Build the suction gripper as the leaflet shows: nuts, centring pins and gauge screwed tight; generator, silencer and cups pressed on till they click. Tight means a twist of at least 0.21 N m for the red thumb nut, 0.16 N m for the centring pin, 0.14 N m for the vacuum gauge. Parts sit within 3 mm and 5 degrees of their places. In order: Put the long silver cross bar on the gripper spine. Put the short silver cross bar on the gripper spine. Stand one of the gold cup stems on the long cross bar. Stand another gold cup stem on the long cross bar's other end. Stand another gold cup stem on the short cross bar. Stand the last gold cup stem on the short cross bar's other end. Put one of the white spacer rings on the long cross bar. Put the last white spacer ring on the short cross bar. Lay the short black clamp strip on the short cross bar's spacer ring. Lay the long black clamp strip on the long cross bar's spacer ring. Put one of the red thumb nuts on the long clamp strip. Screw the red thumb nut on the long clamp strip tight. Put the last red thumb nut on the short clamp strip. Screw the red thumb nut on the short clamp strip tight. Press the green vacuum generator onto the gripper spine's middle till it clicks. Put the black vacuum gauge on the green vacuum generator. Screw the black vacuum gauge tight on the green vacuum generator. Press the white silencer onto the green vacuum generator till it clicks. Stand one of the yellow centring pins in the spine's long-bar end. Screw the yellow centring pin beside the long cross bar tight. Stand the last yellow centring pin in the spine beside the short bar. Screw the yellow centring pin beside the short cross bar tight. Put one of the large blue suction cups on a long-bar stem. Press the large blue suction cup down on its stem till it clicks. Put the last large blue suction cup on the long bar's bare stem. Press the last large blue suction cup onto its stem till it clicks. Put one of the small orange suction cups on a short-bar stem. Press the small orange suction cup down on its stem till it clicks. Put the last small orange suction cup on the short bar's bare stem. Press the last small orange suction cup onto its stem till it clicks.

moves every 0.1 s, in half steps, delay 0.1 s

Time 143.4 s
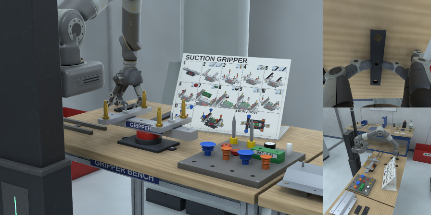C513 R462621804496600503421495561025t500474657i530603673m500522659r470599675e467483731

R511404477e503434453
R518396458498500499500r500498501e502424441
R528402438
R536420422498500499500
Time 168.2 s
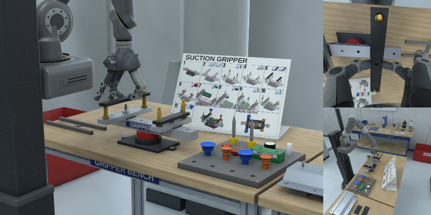C513 R466593705501600500421501561025t500474657i530608670m500522659r470596676e463442651

R501516498501500503500
R500510500
R500508500
R500508500
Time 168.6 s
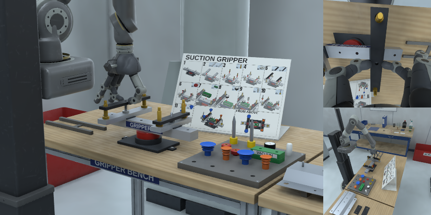C513 R466597705499600500421499561025t500474657i530608670m500522659r470596676e464444652

R500506500
hold
hold
hold
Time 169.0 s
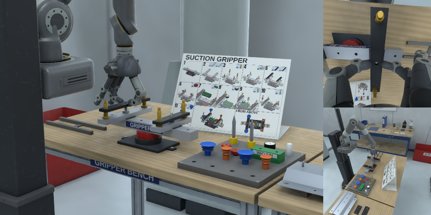C513 R466598705499600500421499561025t500474657i530608670m500522659r470596676e465444653

R500508500
R500518500
R500520500
R500516500
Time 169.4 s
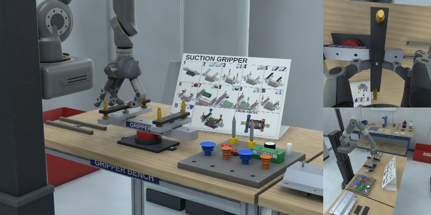C513 R466601705499600500421500561025t500474657i530608670m500522659r470596676e465446655

R501508498
hold
R500500500
hold
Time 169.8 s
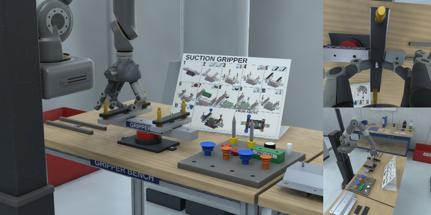C513 R466602705500600500421500561025t500474657i530608670m500522659r470595676e465447656

Rt500514492m500478489r500499500
Rt500505498m500492497
Rt500499500m500500501r500501500
Rt500498500m500502500r500501500
Rt500497500m500503500
R500502500t500496500m500504500
Rt500492502i500508494m500509500r500514492
Rt500493501i500511492m500507500r500521487
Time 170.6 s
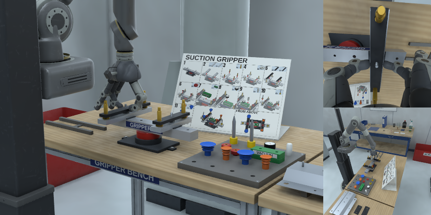C513 R466602705500600500421499561035t500469657i530609670m500527660r470598675e465447656

Rt500497500i500509493r500520487
Rr500515489
Rt500501500i500505496r500510492
Ri500506495r500507494
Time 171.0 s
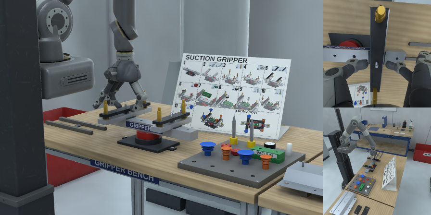C513 R466602705500600500421499561043t500466657i530615665m500532660r470620661e465447656

Ri500505496r500505496
Ri500505496
Ri500505496
R500498500i500505496
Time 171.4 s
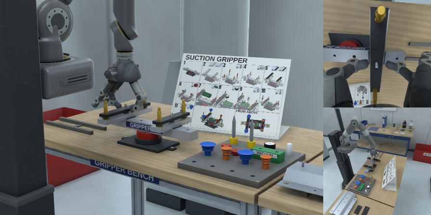C513 R466602705500600500421499561043t500466658i530621661m500532660r470625657e465447656

R500484500i500504496
R501470498
R504468495
R504472495i500504496
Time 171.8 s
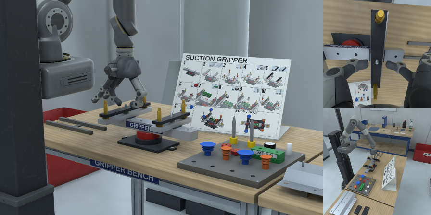C513 R466596704500600501421499561043t500466658i530621660m500532660r470625657e464444652

R504484497
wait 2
Rm500500501
Rt500493507m500507507
Rt500478517m500525517
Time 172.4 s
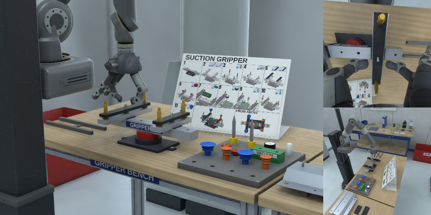C513 R467595704500600500421499561044t500466658i530621660m500532660r470625657e464443651

Rt500457520m500545518
Rt500451512m500549510
Rt500465504
Rt500480498m500516498
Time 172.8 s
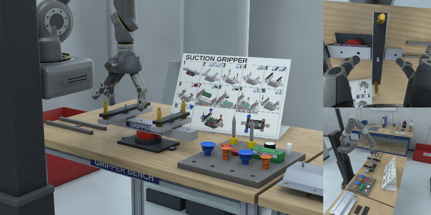C513 R467595704500600500421500561137t500422679i530621660m500581679r470625657e464443651

Rt500491497
Rt500495498
R502496501t500501499i500503497m500495500
R505482498t500511499m500487500
